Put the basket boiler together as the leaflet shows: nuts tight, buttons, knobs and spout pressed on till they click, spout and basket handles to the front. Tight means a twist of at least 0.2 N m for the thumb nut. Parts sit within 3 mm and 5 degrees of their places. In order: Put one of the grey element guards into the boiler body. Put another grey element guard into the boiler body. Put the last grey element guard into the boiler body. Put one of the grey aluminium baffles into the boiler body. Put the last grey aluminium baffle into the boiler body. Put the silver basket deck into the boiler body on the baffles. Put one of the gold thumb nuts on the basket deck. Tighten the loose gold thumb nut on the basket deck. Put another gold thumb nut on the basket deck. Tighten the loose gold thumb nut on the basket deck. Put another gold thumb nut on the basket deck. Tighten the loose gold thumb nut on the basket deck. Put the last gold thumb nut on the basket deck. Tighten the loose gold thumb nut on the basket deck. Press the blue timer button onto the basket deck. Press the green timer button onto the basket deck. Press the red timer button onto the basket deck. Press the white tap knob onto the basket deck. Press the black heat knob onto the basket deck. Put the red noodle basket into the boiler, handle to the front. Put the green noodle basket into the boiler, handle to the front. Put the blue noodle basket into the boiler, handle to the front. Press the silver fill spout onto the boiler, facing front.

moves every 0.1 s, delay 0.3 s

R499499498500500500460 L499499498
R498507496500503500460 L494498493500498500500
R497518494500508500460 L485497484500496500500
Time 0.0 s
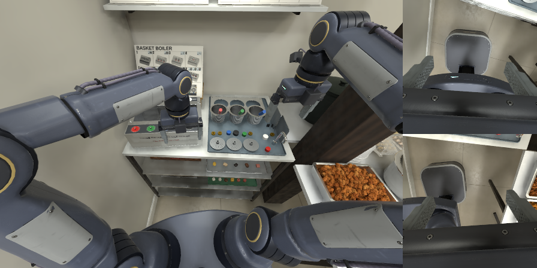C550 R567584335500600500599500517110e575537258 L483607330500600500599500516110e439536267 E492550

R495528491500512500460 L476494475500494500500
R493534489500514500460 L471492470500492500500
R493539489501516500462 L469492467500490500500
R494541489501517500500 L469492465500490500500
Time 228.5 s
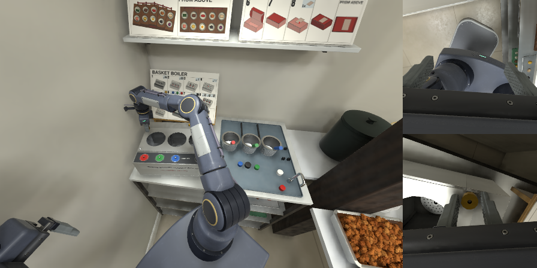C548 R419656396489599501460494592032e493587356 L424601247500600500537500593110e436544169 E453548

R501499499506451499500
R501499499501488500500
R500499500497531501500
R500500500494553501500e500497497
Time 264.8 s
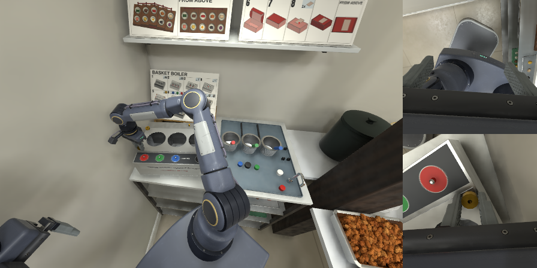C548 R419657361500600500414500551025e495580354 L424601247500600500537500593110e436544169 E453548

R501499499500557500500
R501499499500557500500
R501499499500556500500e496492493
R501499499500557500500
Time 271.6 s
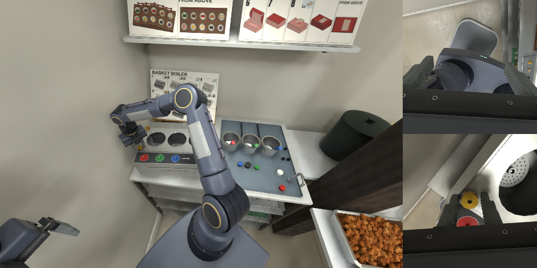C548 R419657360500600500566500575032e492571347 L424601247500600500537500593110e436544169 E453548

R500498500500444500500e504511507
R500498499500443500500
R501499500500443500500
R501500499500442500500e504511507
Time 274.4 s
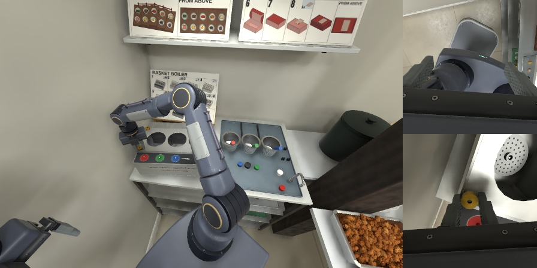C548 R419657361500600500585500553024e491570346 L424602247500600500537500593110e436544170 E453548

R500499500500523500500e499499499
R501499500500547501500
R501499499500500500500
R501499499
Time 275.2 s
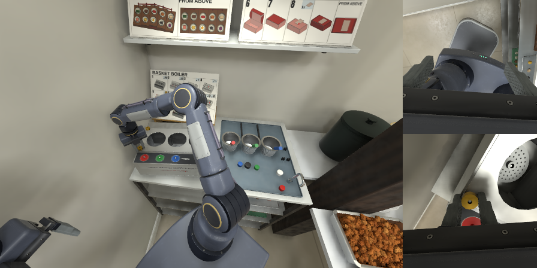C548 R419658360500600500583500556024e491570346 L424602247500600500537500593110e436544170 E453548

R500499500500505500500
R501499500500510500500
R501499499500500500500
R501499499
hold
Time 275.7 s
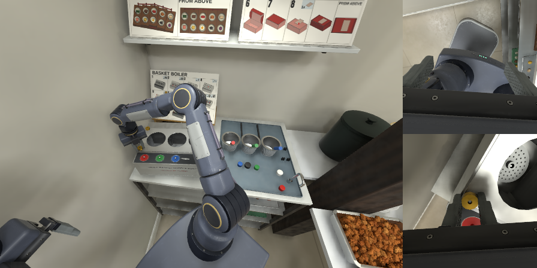C548 R419658361500600500583500555023e491570346 L424602247500600500537500593110e436544169 E453548

hold
hold
R501499499500500500514
hold
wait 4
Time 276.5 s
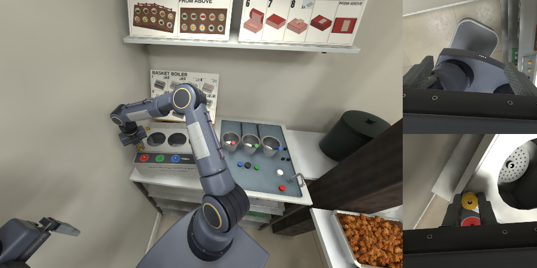C548 R419657360500600500583500556023e491570346 L424602247500600500537500593110e436544169 E453548

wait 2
R501485499500498500500
R505470499500496500500
R519462499500494500500
R535463499500491500504
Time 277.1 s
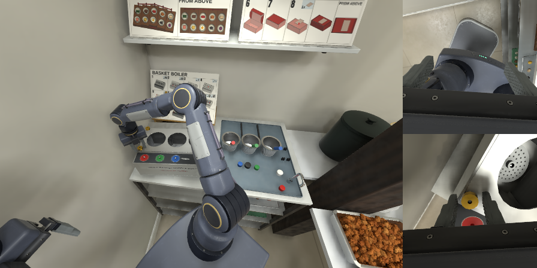C548 R419657360500600500583500556037e491570346 L424602247500600500537500593110e436544169 E453548

R548473499500491500500
R554483498500492500500
R558492498500493500500e548480486
R557498497500493500500e544484484
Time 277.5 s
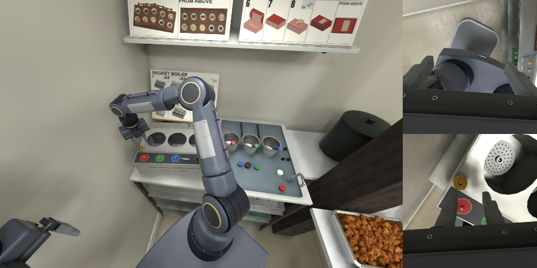C548 R427644360500600500577500563037e500562343 L424602247500600500537500593110e436544169 E453548

R557502499500493499500
R555502499499493499500
R555502499499493500500
R553501499500493500500
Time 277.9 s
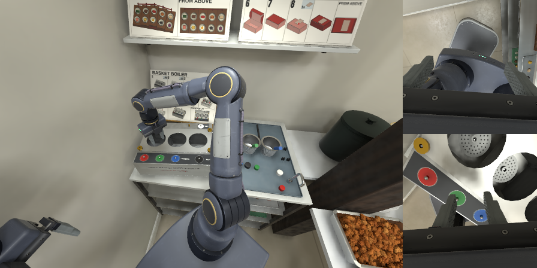C548 R450639360499600501570500572041e520553337 L424602247500600500537500593110e436543169 E453548

R555499498500493499500
R557498498500492499500
R558499497500492500500
R557500495500493500500
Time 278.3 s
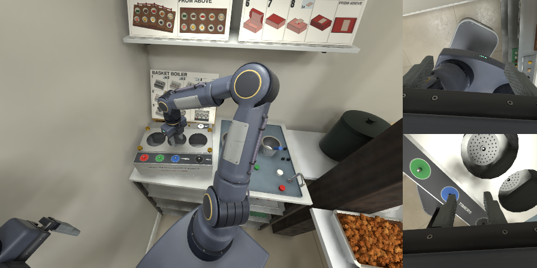C548 R473640361499600500562500579041e533546325 L424601247500600500537500593110e436543170 E453548

R556501495500493500500
R556501496500492499500
R557501497500492499500
R558502497500492499500
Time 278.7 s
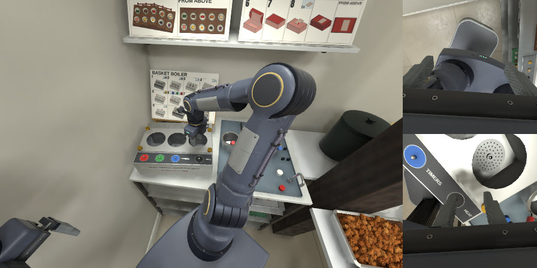C548 R497640360500600500553500585041e539540309 L424601247500600500537500593110e436543170 E453548

R557503498500493500500
R558505498500493500500
R557508498500492499500
R553513498500492499500
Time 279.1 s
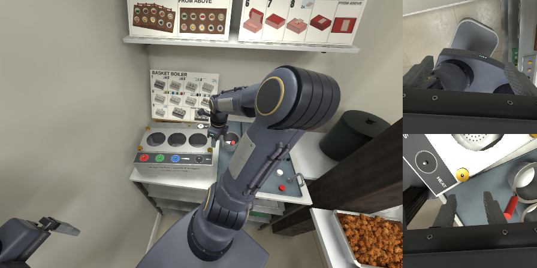C548 R520641360500600500543500590041e538537299 L424601247500600500537500593110e436543170 E453548

R548523499500491499500
R541533500500490499500
R527544500500491500500
R514550499500493500500
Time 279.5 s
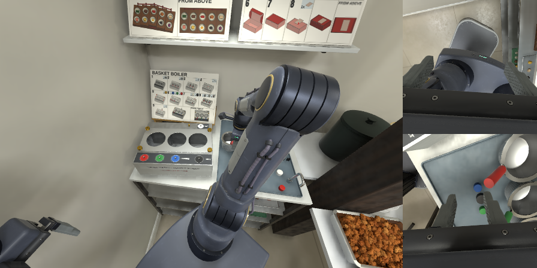C548 R544645360500600500533500594041e537537300 L424601247500600500537500593110e436543170 E453548

R504548498
R501543498e518520529
R500536498
R500528498
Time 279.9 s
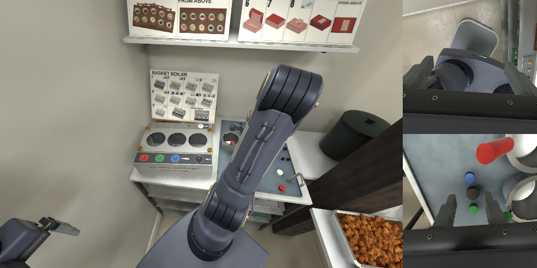C548 R556663360499600499521501598041e543543314 L424601247500600500537500593110e435543170 E453548

R499516499
hold
hold
hold
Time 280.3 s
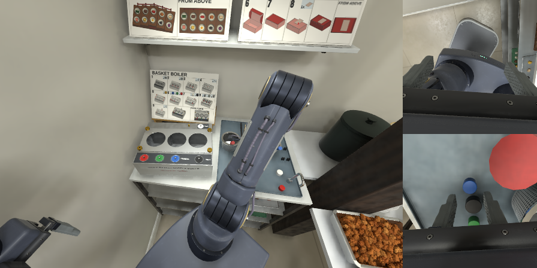C548 R557677359500600499521501598041e549551325 L424602247500600500537500593110e435543170 E453548

R500499499
hold
hold
R499500499
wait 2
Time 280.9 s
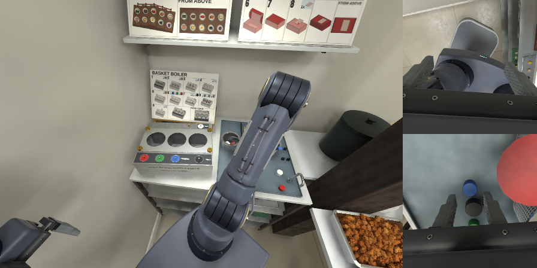C548 R557680359500600500521500598041e549551326 L424602247500600500537500593110e436543170 E453548

hold
R499513501
R499526502
R500528501
R501521499
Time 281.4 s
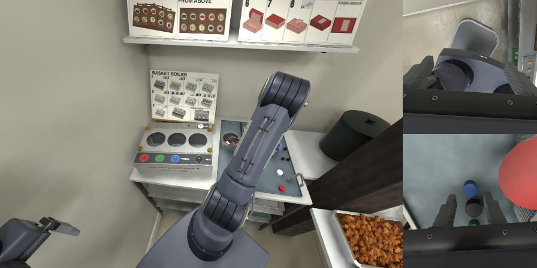C548 R557680359500600500521500598041e549551326 L424602247500600500537500593110e436543170 E453548

R500511498
hold
hold
R500499500501500500460
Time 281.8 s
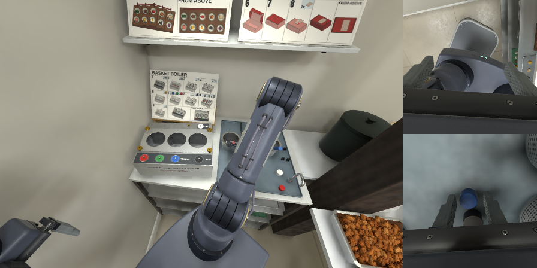C548 R556691360500600499521501598041e552559333 L424602247500600500537500593110e435543169 E453548

hold
R500499499
hold
hold
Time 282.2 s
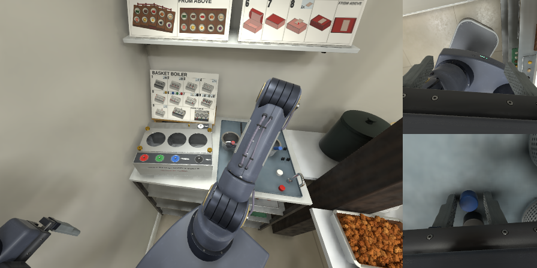C548 R556692360500600500521500598041e552559334 L424602247500600500537500593110e436543170 E453548

hold
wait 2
R499485499
R499470499
R499457498
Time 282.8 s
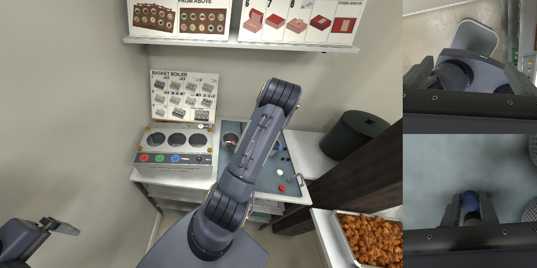C548 R556692360500600500521500598027e552559334 L424602247500600500537500593110e436543170 E453548

R499452497
R495449497
R488451497
R476456498
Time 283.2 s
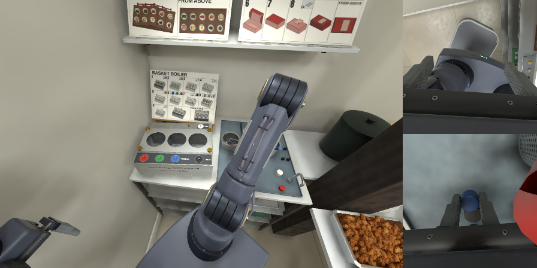C548 R556681359500600501521499598027e549552326 L424602247500600500537500593110e436543170 E453548

R466463498
R459472497
R455478496
R451482494
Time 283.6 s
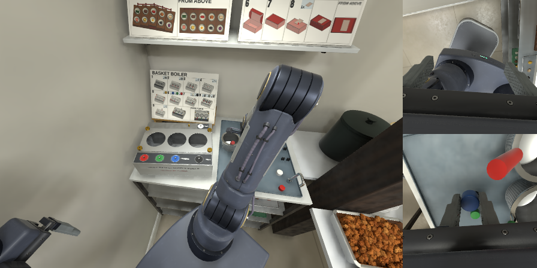C548 R551661359500600501521499598027e542541311 L424602247500600500537500593110e436543170 E453548

R450485493
R450487493
R451488493
R449487494
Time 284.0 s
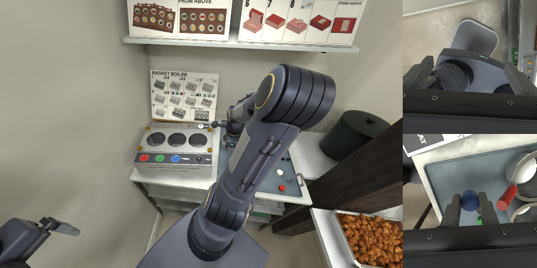C548 R535651357500600501521499598027e538537301 L424602247500600500537500593110e436543170 E453548

R448487495
R449487495
R451487495
R451488495
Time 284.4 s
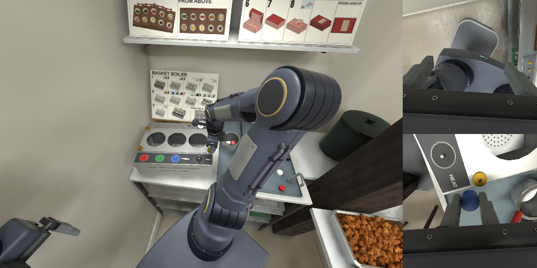C548 R514646354500600501521499598027e538537300 L424602247500600500537500593110e436543170 E453548

R450492494
R449500493
R450508493
R460520494
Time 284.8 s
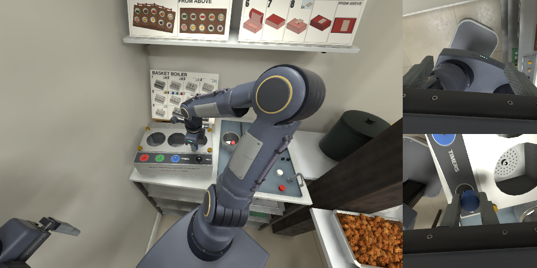C548 R490640351500600501521499598027e538539307 L424602247500600500537500593110e436543170 E453548

R472529495e483519538
R487530497
R497525499
R501513499
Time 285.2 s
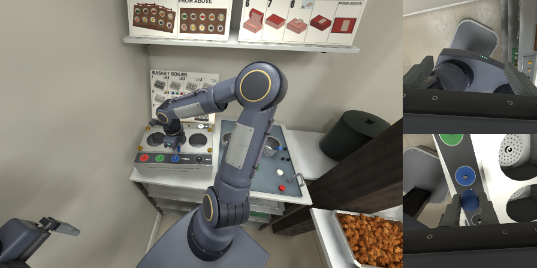C548 R470643348500600500521500598027e532545323 L424602247500600500537500593110e436543170 E453548

hold
hold
hold
R502500499
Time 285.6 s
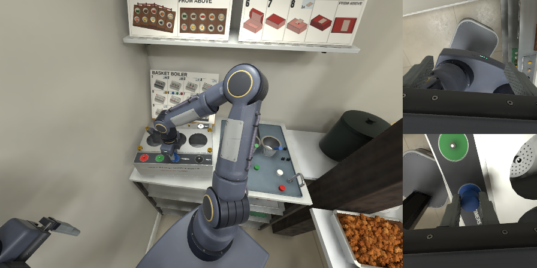C548 R466654348500600500521500598027e528550332 L424602247500600500537500593110e436543170 E453548

R502501499
R502502499
R501504499
R501505499
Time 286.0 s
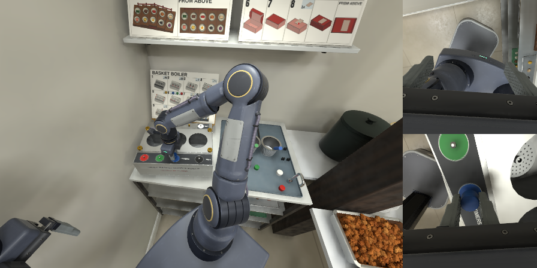C548 R467654348500600500521500598027e528550332 L424602247500600500537500593110e436543170 E453548

R501505499
R501504499
R501504499
R501504500
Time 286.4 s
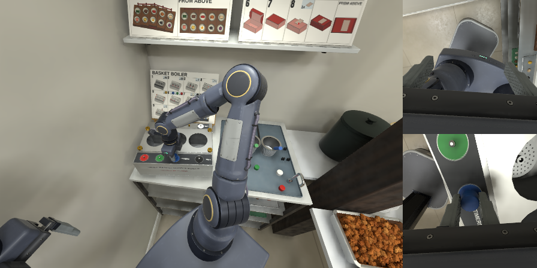C548 R467656347500600500521500598027e528550333 L424602247500600500537500593110e436543170 E453548

R500504500
R500503500
hold
hold
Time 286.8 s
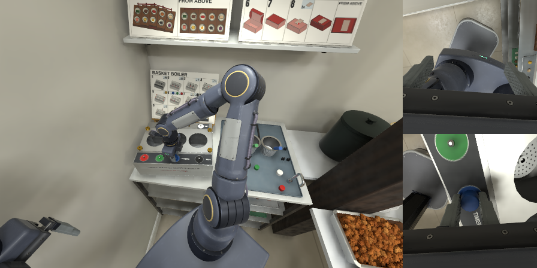C548 R467658348500600500521500598027e527551334 L424602247500600500537500593110e436543170 E453548

R500500500
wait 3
R500499499
L500499499
hold
L501499499
R500499499500500500514
R500499499500500500512
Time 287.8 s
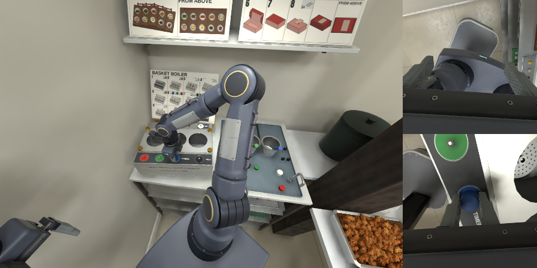C548 R467658347500600500521500598027e527551334 L424601247500600500537500593110e436543170 E453548

hold
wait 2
R501500500
hold
hold
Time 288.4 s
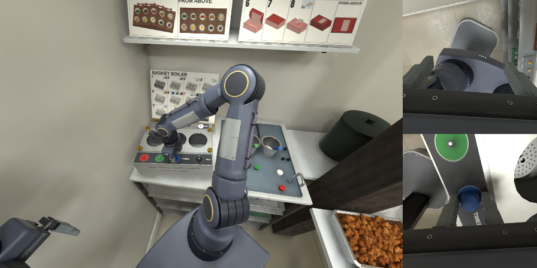C548 R467658347500600500521500598041e527551334 L424601247500600500537500593110e436543170 E453548

hold
R502486499
R505472500
R514464500500500501500
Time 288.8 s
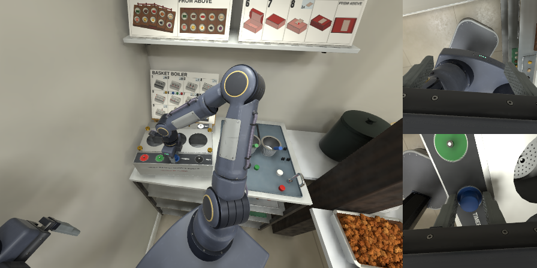C548 R467658348500600500521500598039e527551334 L424601247500600500537500593110e436543170 E453548

R526463498500499501505
R539473499500500501500
R548482501500500501500
R552492501500500501500
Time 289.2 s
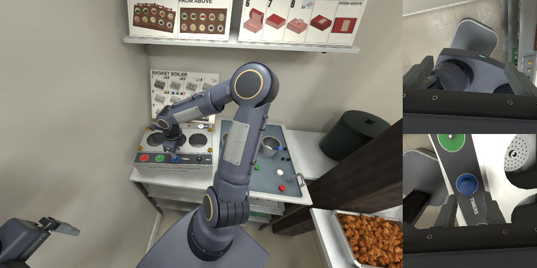C548 R471647348499600500521500598039e532546326 L424601247500600500537500593110e436543170 E453548

R552496501
R554499501500500500497
R553500502
R554500503500500501500
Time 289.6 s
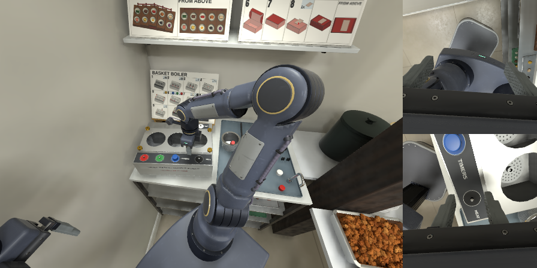C548 R491640349497600501521500598044e539538306 L424601247500600500537500593110e436543170 E453548

R554500504
R554501503
R555503502501499500500
R556502501
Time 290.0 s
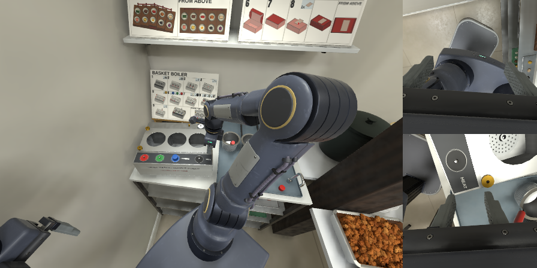C548 R513640351496600501521500598041e538535292 L424601247500600500537500593110e436543170 E453548

R555501501500500500500
R554501501500500500500
R556502501
R557502501500500500500
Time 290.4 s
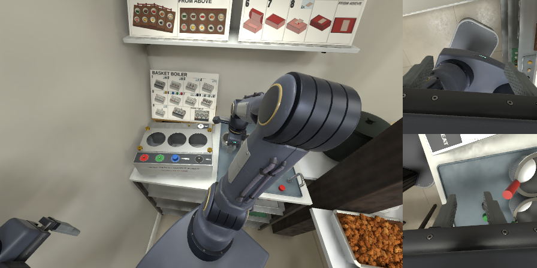C548 R536641352495600501520500598041e536535289 L424601247500600500537500593110e436543170 E453548

R558503500500500501500
R555509500
R552516500501500500500
R543527501501500500500
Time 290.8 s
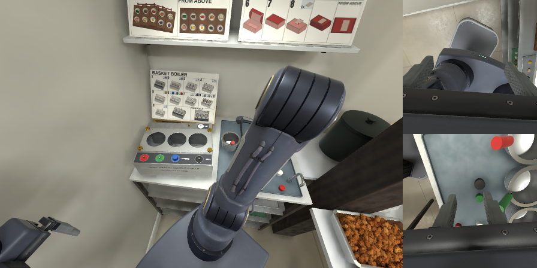C548 R560642353494600501521500598041e536536295 L424601247500600500537500593110e436543170 E453548

R533538502
R517548501500500501500e522522534
R503553500
R496550500
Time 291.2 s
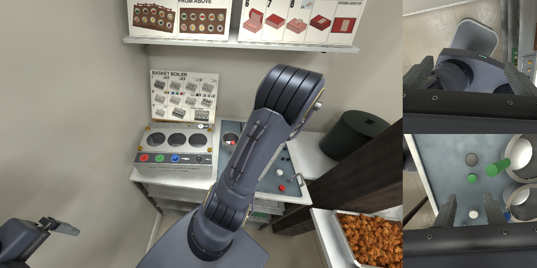C548 R580650354492600502521500598041e541540309 L424601247500600500537500593110e435543170 E453548

R494543501
R495534500 L499500499
R497524500
R498513499
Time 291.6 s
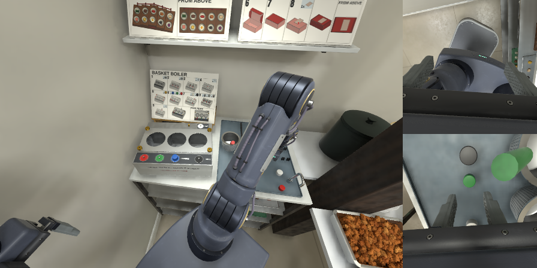C548 R582672354491600501521500598041e549550323 L424601247500600500537500593110e435543170 E453548

hold
hold
hold
hold
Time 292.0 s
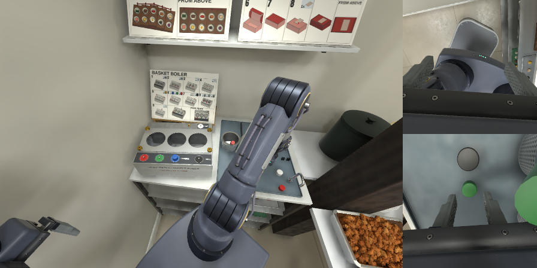C548 R581681355491600501521500598041e553556329 L424601247500600500537500593110e435543170 E453548

R499512500
R498523500
R498525500
R498519500
R499510500
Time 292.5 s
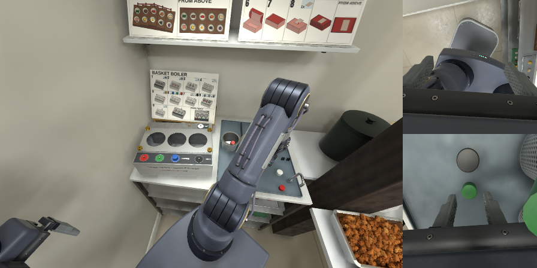C548 R581682355492600502521500598041e554557330 L424601247500600500537500593110e436543170 E453548

R499503500
hold
R499499499501500500460
R500499499
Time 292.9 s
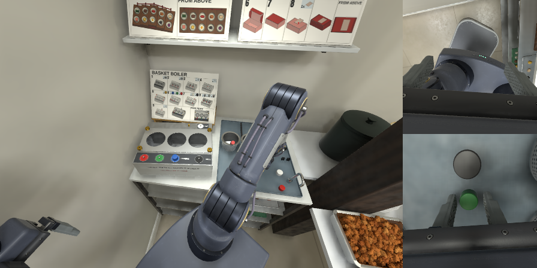C548 R580691355491600502521500598041e557562333 L424601247500600500537500593110e435543170 E453548

hold
hold
hold
hold
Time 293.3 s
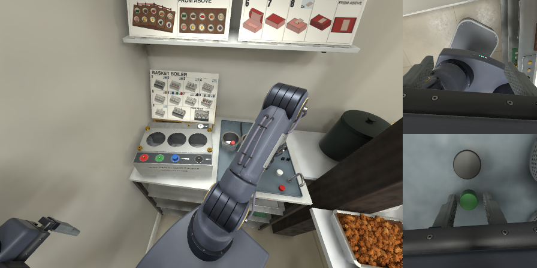C548 R580691355491600502521499598041e558562333 L424601247500600500537500593110e435543170 E453548

hold
hold
R501484499
R502469500
R504460499
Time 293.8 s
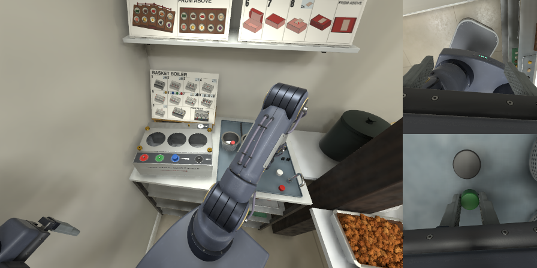C548 R580691355491600502521499598027e558562333 L424601247500600500537500593110e435543170 E453548

R503459498499500500500
R500456498
R493454499
R480456498
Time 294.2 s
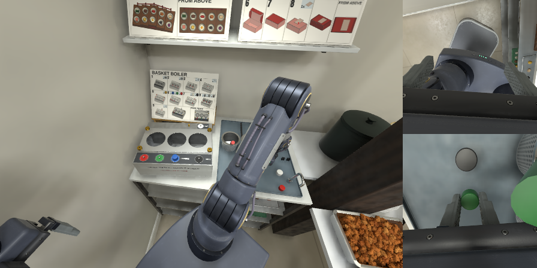C548 R581678355492600502521499598027e554556328 L424601247500600500537500593110e435543170 E453548

R467463497
R456472496
R449479496
R445487496
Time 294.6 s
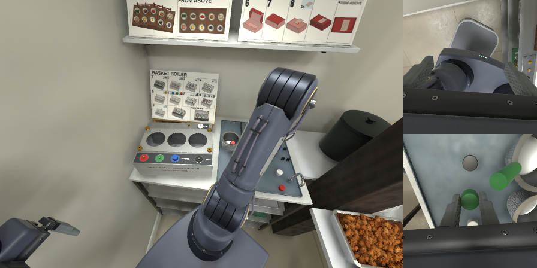C548 R576660355492600502521500598027e545545317 L424601247500600500537500593110e435543170 E453548

R445492497
R445494499
R446494500
R444494499
